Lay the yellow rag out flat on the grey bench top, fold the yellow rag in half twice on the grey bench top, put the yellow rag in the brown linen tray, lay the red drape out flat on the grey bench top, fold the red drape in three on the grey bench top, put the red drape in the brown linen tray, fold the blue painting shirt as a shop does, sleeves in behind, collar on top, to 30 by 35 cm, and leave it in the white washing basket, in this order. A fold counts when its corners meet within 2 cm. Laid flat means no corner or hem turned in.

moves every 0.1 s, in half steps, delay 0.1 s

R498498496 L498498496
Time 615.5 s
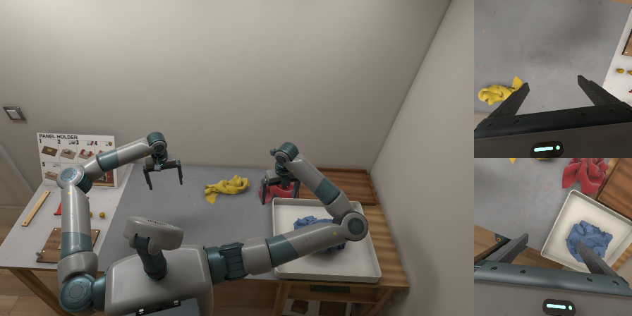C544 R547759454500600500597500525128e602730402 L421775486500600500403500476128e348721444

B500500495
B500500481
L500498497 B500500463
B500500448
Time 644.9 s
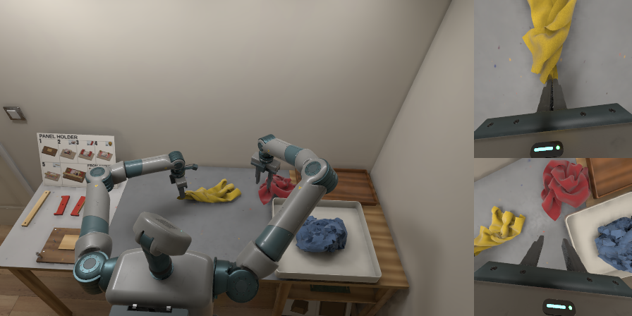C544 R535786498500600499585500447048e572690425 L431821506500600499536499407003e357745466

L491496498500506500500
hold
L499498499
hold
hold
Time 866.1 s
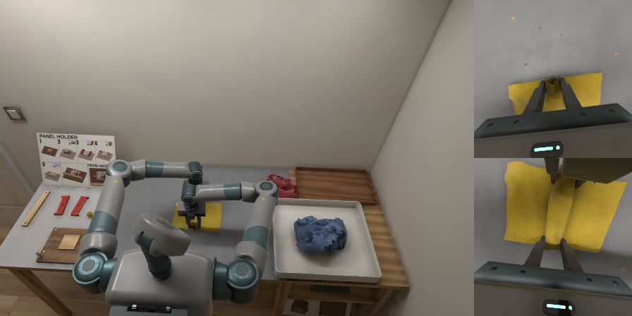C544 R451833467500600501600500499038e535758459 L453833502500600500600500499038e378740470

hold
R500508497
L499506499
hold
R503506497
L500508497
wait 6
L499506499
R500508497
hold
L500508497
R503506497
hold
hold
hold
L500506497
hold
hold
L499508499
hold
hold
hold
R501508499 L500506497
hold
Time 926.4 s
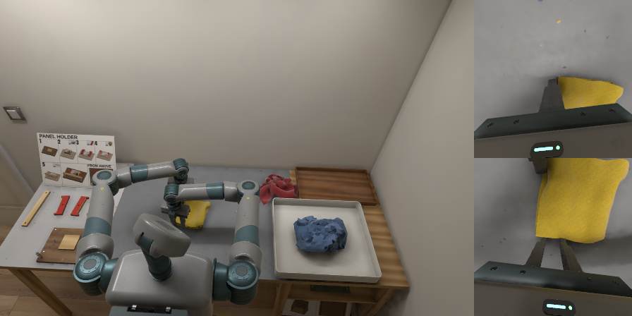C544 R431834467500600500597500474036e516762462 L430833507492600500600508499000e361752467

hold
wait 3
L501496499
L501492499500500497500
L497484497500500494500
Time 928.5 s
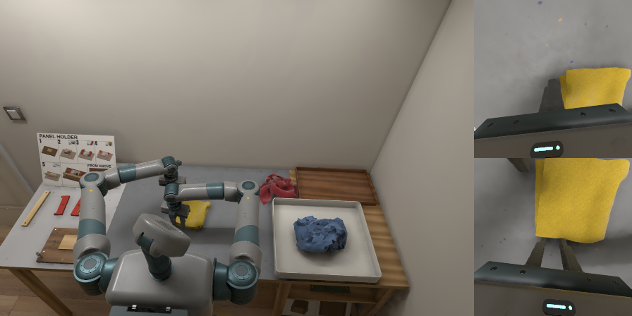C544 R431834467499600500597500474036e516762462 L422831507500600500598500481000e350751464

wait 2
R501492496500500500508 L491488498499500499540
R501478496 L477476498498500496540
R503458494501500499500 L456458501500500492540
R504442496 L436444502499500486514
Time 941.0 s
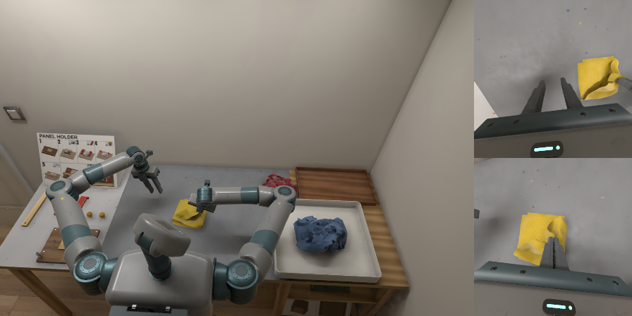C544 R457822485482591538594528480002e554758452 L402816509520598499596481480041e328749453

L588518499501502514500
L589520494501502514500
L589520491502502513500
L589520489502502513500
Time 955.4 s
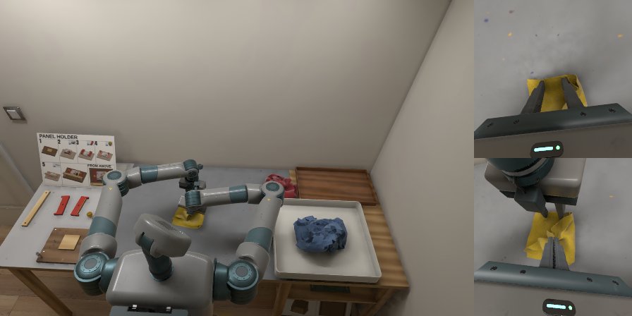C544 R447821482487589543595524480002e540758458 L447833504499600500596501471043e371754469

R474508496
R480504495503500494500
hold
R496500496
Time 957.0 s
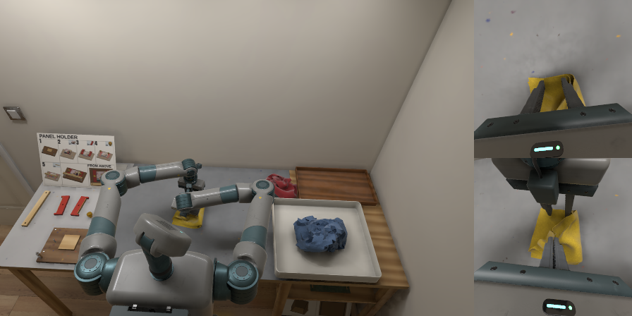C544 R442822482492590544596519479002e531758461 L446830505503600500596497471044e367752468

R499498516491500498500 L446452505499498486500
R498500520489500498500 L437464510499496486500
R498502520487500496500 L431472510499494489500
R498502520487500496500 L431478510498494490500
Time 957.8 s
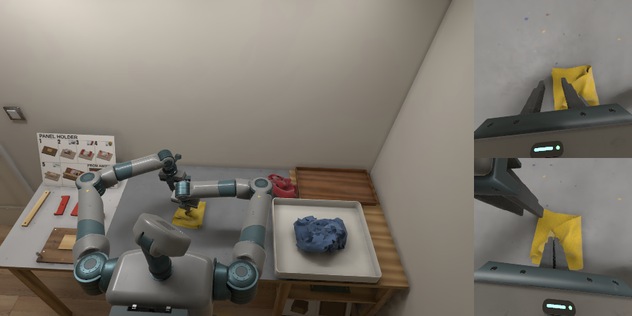C544 R441823489495595531596513477002e528756461 L426819508515599499596485477044e343750461

R500506530484500497500 L426488501500496492500
R503510532481500497500 L426488501500496492500
R503514535481500497500 L426490501498496493500
R503520538479500497500 L426492501498496493500
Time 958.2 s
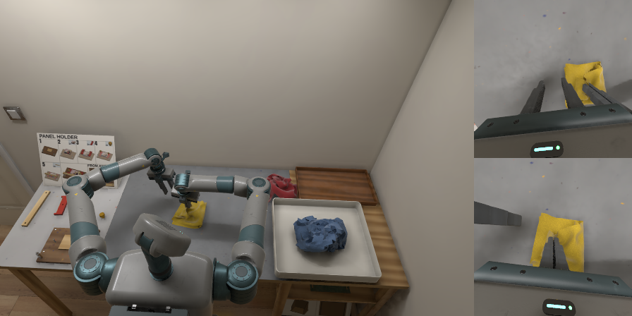C544 R441824494497598522597508476002e525755462 L414817509520598499596480479044e332751456

R503522541479500497500 L426494501498496493500
R503526541476500497500 L424494501498498493500
R503528541476500497500 L425492499498498493500
R504524534480502498500 L438494500
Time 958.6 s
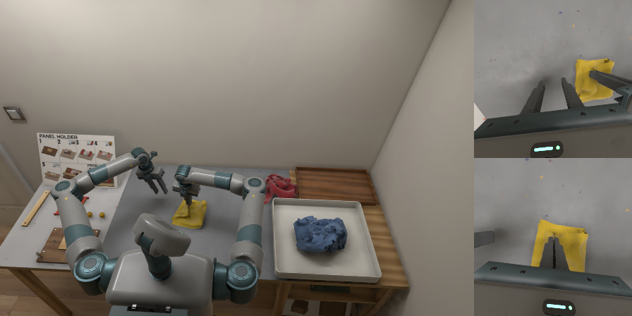C544 R441828501499600509597503475002e520757463 L402817509524597499595476481044e323751450

R504516525486500498500 L456496498500498497500
R504506514493500499500 L477496498
L491496498
hold
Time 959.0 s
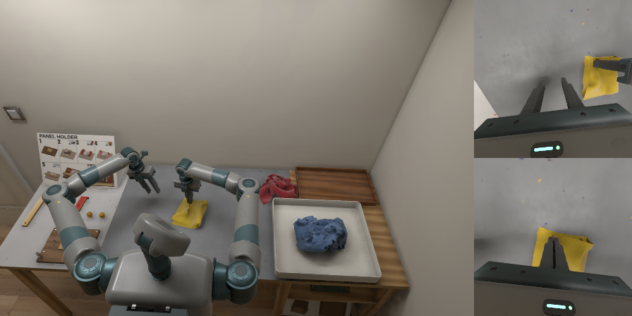C544 R441831505500600500597500475002e516758463 L395816509526596499595474482044e320751447

hold
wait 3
R504498498
L504498498
hold
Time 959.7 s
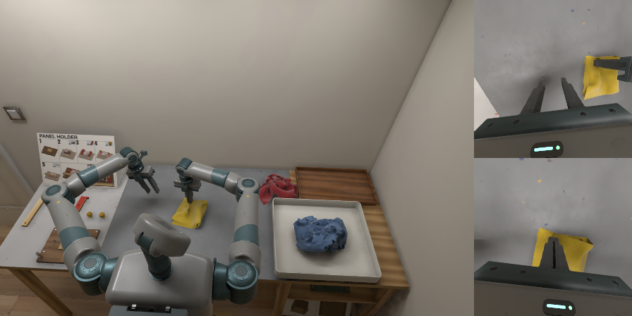C544 R442831505500600500597500474002e515758463 L394816510526597499595474482044e320751447

hold
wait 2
R503498500
R503502500500502500500
R503504500
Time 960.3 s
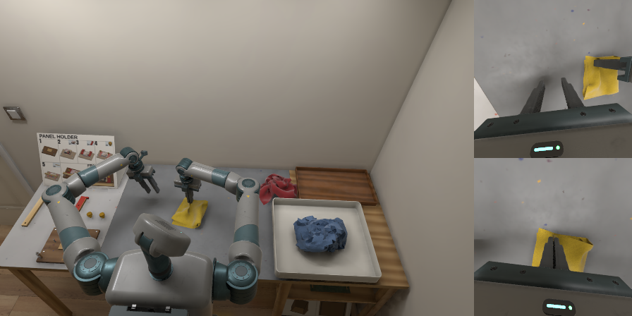C544 R442831506500600500597500474002e516758463 L394816510526597499595474482044e320751447

R503504500500504500500
hold
hold
hold
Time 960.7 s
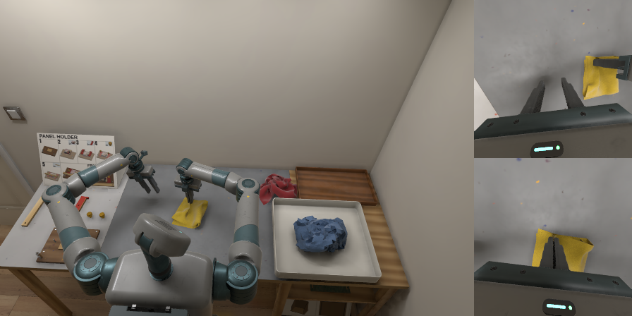C544 R442832506500600500596500473002e516759463 L394816510526597499595474482044e320751447

hold
R503500497
R503502497
R503504497
R503506497
R501506499
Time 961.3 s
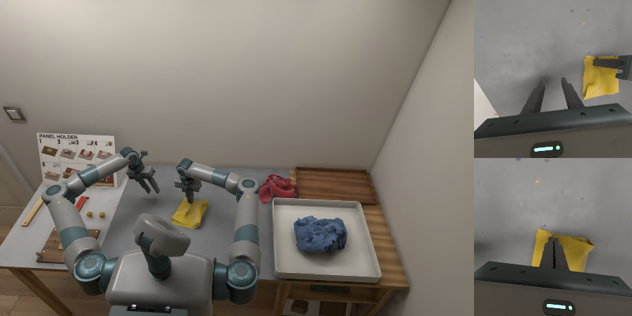C544 R442833506500600500596500473002e516759463 L394816509526597499595474482044e320751447

hold
R503506497
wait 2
R503506497499500501514
hold
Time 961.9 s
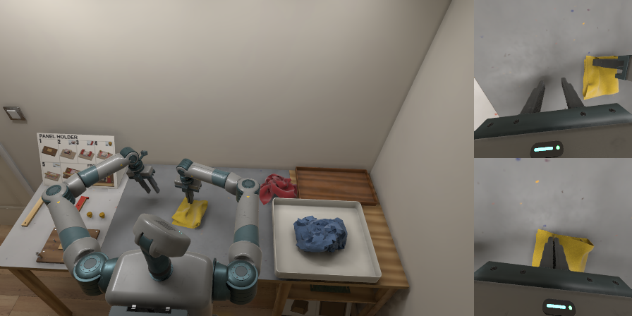C544 R442833506500600500596500473002e516759463 L394816510526597499595474482044e320752447

R501504499
hold
hold
hold
R503504497500500500515
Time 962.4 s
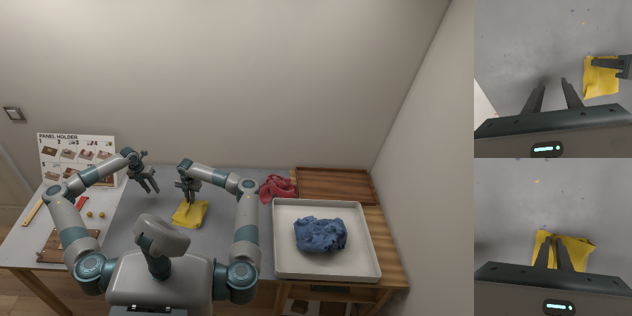C544 R442833506500600500596500473016e516759463 L394816509526597499595474482044e320752447

hold
hold
hold
hold
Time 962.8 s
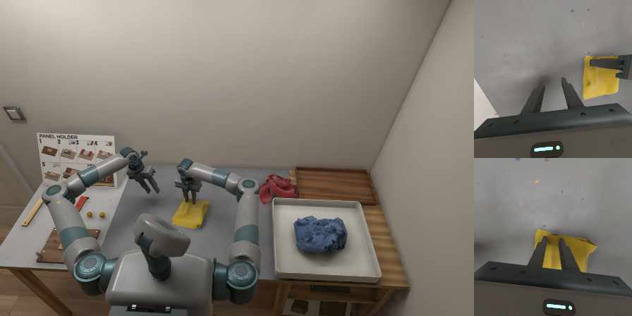C544 R442833506500600500596500473030e516759463 L394816510526597499595474482044e320752447

hold
R501506499500500500516
hold
R503504497
R503504497
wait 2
R501490496500500500496
R501480493
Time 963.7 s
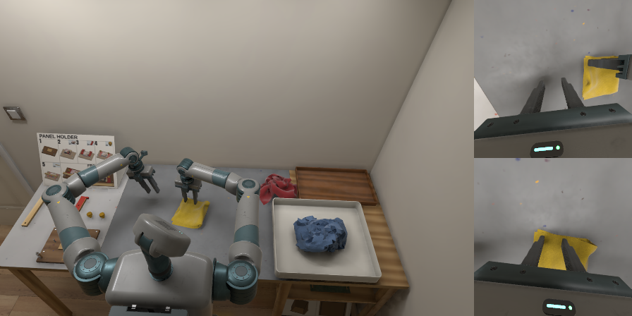C544 R442833506500600500596500473046e516759463 L394816510526597499595474482044e320752447

R493466480501498499500
R486458465
R478464447
R474478433500500500500
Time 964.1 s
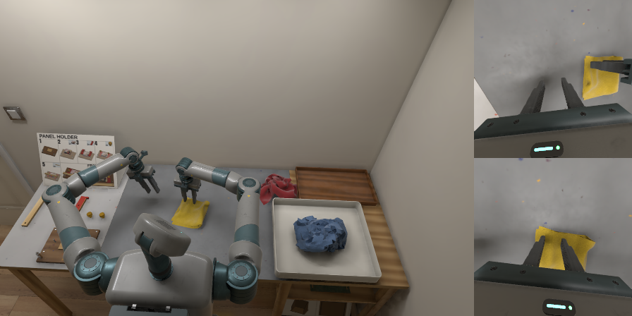C544 R441829504500600500596500473042e516757463 L394816510526597499595474482044e320752447

R472494423
R472502421499502501500
R472502418
R475500418497504500500
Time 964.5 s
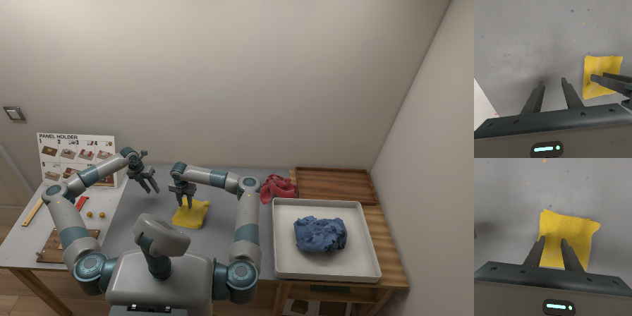C544 R436827491500600501596500473042e516757463 L394816510526597499595474482044e320751447

R476512422
R481526429499504499500
R487534445
R492528461500502500500
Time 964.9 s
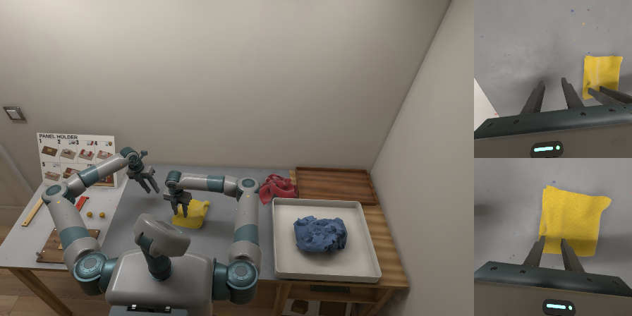C544 R432829480500600500596500471042e515759463 L394816510526597499595474482044e320751447

R497518476
hold
hold
hold
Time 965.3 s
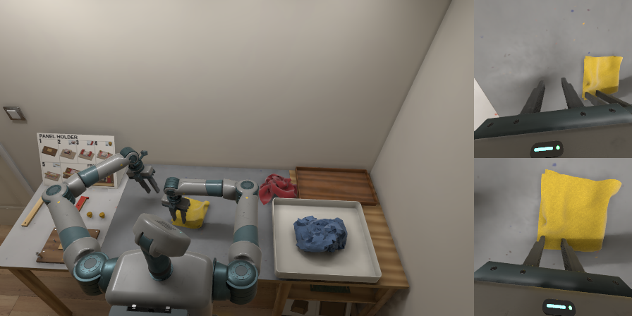C544 R431832476500600500595500470042e515761463 L394816510526597499595474482044e320751447

hold
R501500499
R501502499
R501504499
R501506499
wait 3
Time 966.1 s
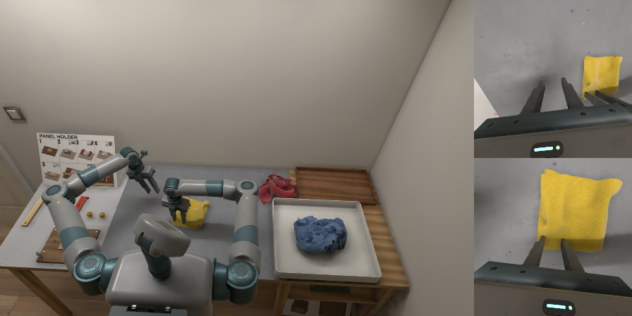C544 R431833476500600500595500470041e515762463 L394816509526597499595474482044e320752447

hold
R503504497500500500490
R503504497500500500490
R504504498500500500490
R504504498499500499490
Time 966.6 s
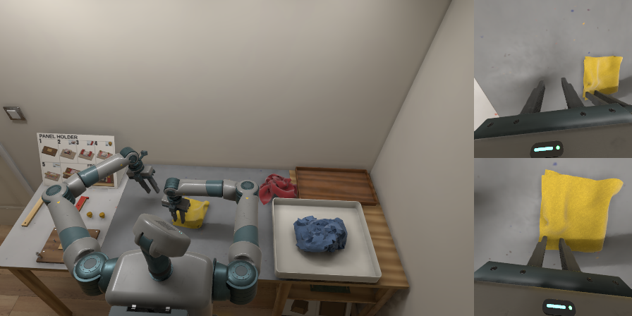C544 R431833476500600501596500470032e515762463 L394816510526597499595474482044e320752447

R504504498499500499490
R504506498499500499490
R503506497499500499493
R504504496500500500494
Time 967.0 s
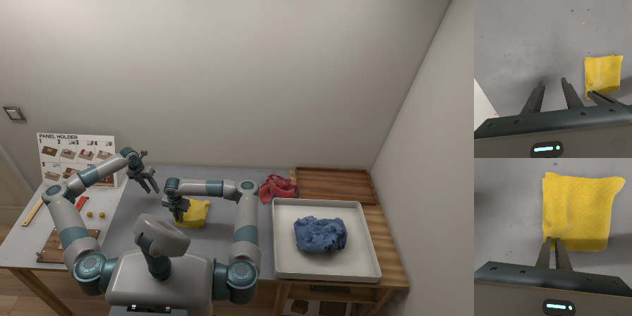C544 R431833476500600500596500471012e515762463 L394816509526597499595474482044e320752447

R504504496500502500495
R506506497
R504506498499500499495
hold
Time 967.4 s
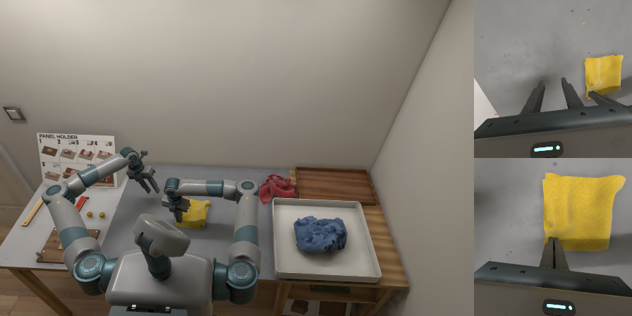C544 R431833476499600500595501470000e515762462 L394816510526597499595474482044e320752447

hold
R504504498
hold
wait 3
L511500499499500501466
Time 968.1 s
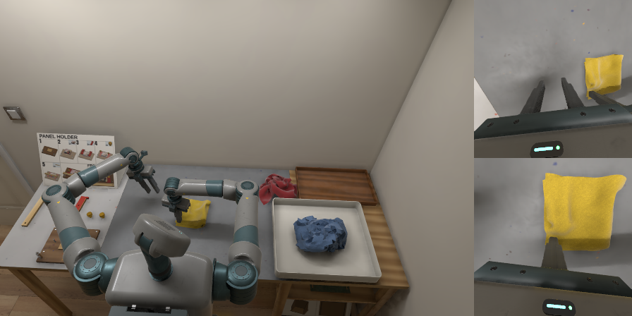C544 R431833476500600500596500470000e515762462 L394816510526597499595474482044e320752447

L526502502496498504500
L548506503492496509500
L568508505489494512500
L581510503489494512500
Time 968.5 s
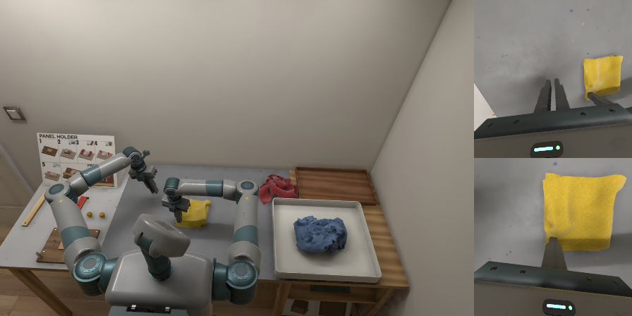C544 R431833476500600500596500470000e515762462 L399817510524597496596476484010e326751452

L585514502489494512500
R503506497 L584518500491494513500
L584522500492496515500
L583524497492498515500
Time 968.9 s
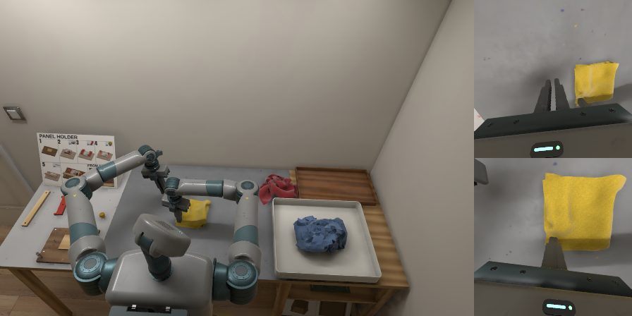C544 R431833476500600500596500470000e515762463 L410819511518598491597481488010e337752458

L583524495495500514500
L583522489495502514500
L580522483498502514500
L570530480498502514500
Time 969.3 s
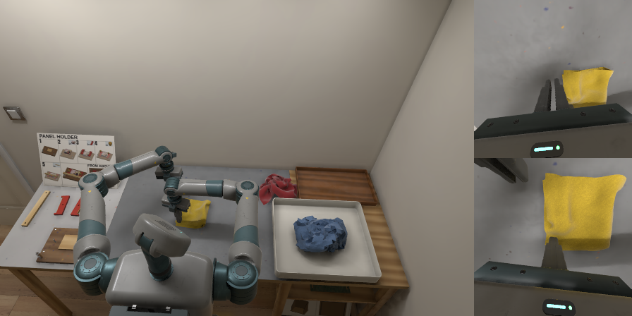C544 R431833476500600500596500470000e515762463 L425824510509599487599490489010e355753465

L558538477498500511500
L537540483
L521534489
hold
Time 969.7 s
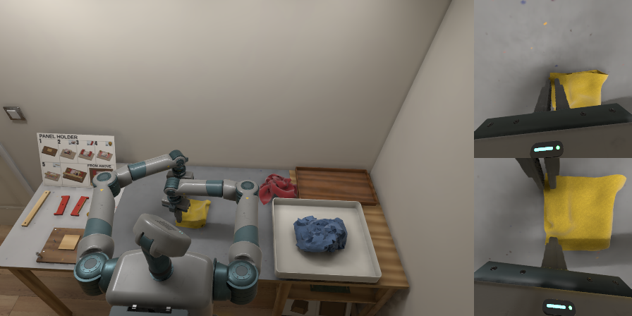C544 R431833476500600500596500470000e515762463 L434829507503599486599495489010e363755467

L503510497
hold
L501500499
hold
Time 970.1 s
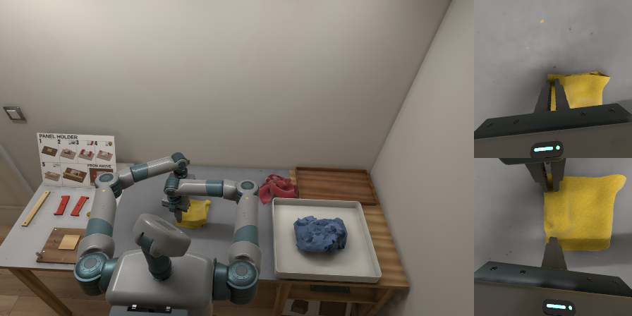C544 R431833476500600500596500470000e515762463 L434832507503599486599495489010e363756467

hold
L501500499
L503504497
L503508497
L503510497
hold
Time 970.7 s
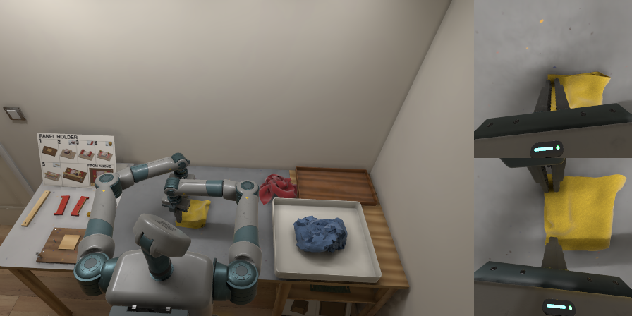C544 R431833476500600500596500470000e515762463 L435833507503599486599495489010e364757467

L501508496
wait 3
R504504496 L501510496
R505502494500498500500 L501508496
R505502491500496500500
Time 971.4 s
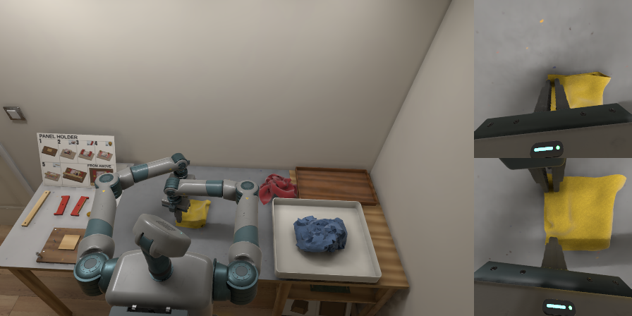C544 R431833476500600500596500470000e515762463 L435833507503599486599496489010e364757467

R505502488500492500500
R504500487499492499500 L501506496
R505500486499490499500
R503502484499490499500
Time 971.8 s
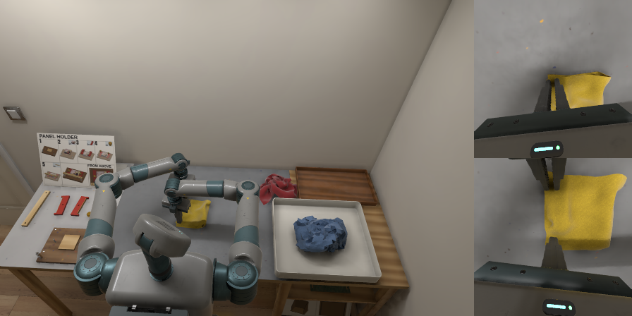C544 R431833474500600500596500473000e516762462 L435833507503599486599496489010e363757467

R503502484500490500500
R504500487
R504500490500496500500
hold
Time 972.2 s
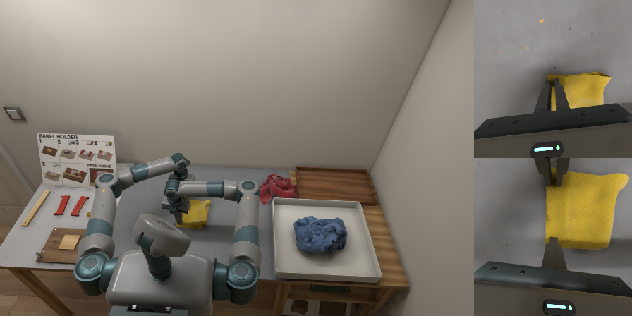C544 R432833473500600501598500479000e516762462 L435833507503599486599496489010e363757467

hold
hold
R503488497499498501540 L500492497500498500520
R506472497499496504500 L498478496499494499500
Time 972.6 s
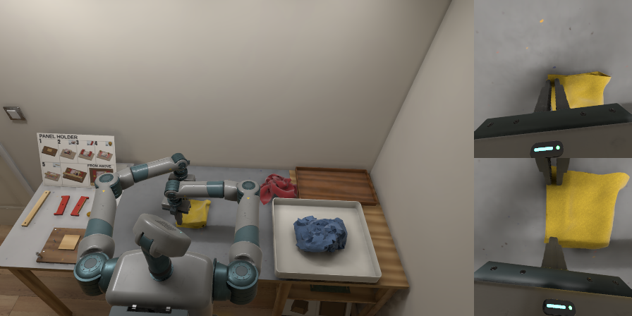C544 R432833472500600500598500479000e516761462 L435833507503599486599496489010e363757467

R520454496499494513500 L494462495500484500500
R534442496499494518500 L490450493500472500500
R552446493501494523500 L489454485501462501500
R565456494500496524500 L489464476502458504500
